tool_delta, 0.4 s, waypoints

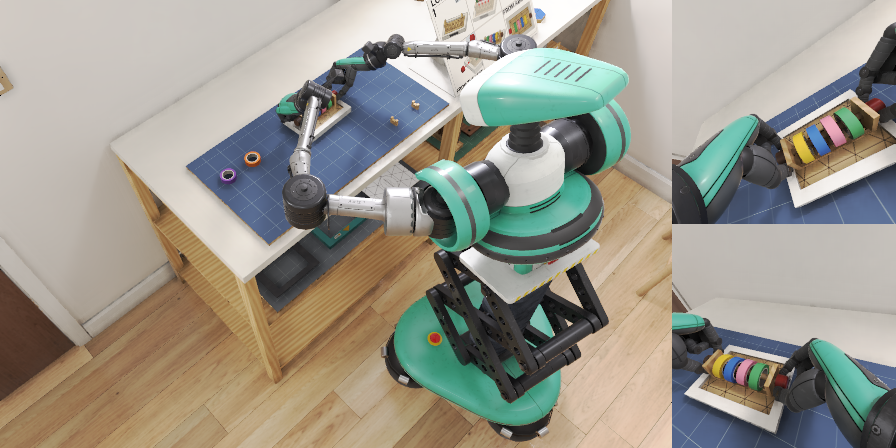R -36 1256 1302, -43 75 -50, -75 0 66, 7, tips 14 32 124, 15 63 125, 7 45 63, -10 43 57, -22 41 51. L -136 1258 1193, 5 100 6, 75 0 -66, 3, tips 12 -34 124, 16 -59 125, 7 -45 62, -10 -43 56, -22 -42 51. Base. Camera 2105, -2 83 56, 100 2 0

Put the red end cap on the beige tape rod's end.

R500499500500500500502t500499499i500502500m500501500r499501499l500500499 L499500499500500500502t500502500i500499500m500500500r499501500l500500500 B500500500
